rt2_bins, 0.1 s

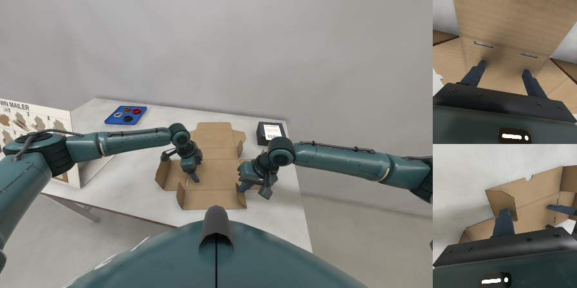R 359 -93 58, 0 35 -94, -1 94 35, 0. L 463 81 16, 0 -20 -98, 100 1 0, 79. Base. Head 0 45. Camera 108 0 530, 71 0 -70, 0 -100 0

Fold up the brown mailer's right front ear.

0 128 134 121 128 128 128 255 128 128 128 128 128 128 71 128 128 128 128 128
